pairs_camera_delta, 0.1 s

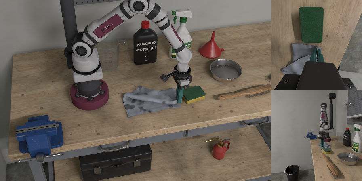R 187 39 1534, 0 73 69, 30 66 -69, 3. Camera 1118, 0 -72 -69

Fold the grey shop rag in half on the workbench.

position x=+0 y=+3 z=+2 rotation rx=+0.0 ry=+0.0 rz=-0.1 grip=-3
